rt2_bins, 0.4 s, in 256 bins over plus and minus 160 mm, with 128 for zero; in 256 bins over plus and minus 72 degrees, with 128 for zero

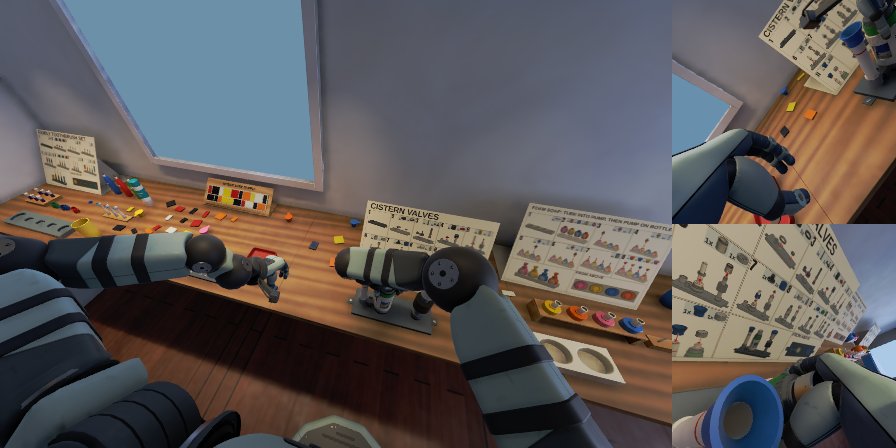R 520 -26 121, 0 0 -100, 61 -79 0, 52, tips 8 6 104, 18 71 105, 3 70 105, -11 65 102. L 420 275 192, 0 0 -100, -100 8 0, 28, tips 13 -19 105, 20 -59 105, 5 -60 105, -8 -34 55. Base. Head 16 44. Camera 133 26 752, 69 20 -70, 28 -96 0

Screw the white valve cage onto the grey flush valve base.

0 128 128 128 128 129 163 43 129 120 128 128 135 128 128 136 128 128 137 128 128 128 128 128 128 128 168 128 128 128 128 128 128 128 128 128 128 128 128 128 128 128 128 128
